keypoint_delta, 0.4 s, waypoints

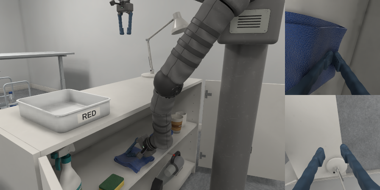R -107 -62 1276, 0 100 0, -81 0 58, 40. L -69 567 919, -65 60 47, -49 -80 35, 0. Camera 1035, 0 26 97, 100 0 0

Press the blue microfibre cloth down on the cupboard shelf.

R500500500 L543501468498496502503503499
